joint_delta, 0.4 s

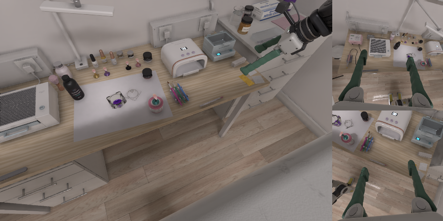R joints 40 103 -18 119 -46 4 -92, 519 -521 254, 48 20 -85, 51 -86 8, 124. L joints 28 109 34 132 -62 5 -38, 543 403 495, 71 -17 -68, -15 -98 8, 124. Torso joints 421. Camera 195 -29 648, 51 -22 -83, -40 -92 0

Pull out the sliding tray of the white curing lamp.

R425440605497450444519500
